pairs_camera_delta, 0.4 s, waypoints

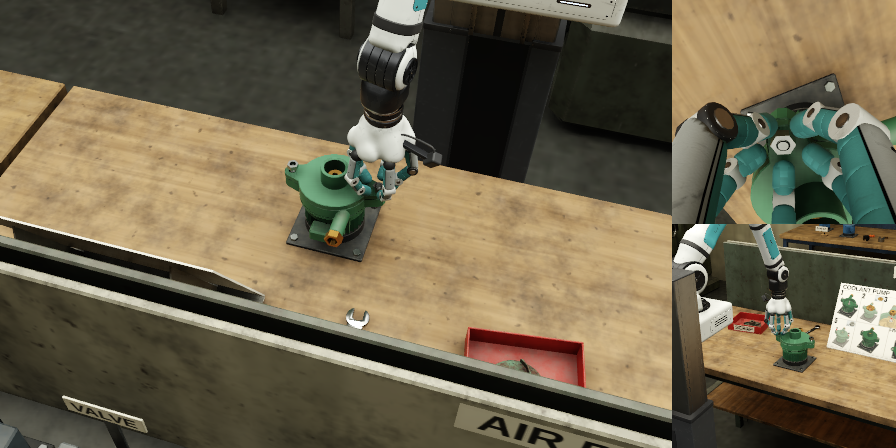R 70 -69 1311, -1 65 76, -100 -6 3, 29, tips 0 -22 147, 21 -7 146, 13 18 147, -13 18 147, -21 -7 147. Base. Camera 1090, 1 -65 -76

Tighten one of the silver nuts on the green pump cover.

position x=+0 y=+0 z=+0 rotation rx=+0.4 ry=-32.0 rz=-37.6 thumb thumb_x=+0 thumb_y=+1 thumb_z=-1 index index_x=+0 index_y=+1 index_z=+0 middle middle_x=+0 middle_y=+0 middle_z=-1 ring ring_x=+0 ring_y=+0 ring_z=-1 little little_x=+0 little_y=+0 little_z=+0 | base forward=+0 left=+0 turn_left=+0.0
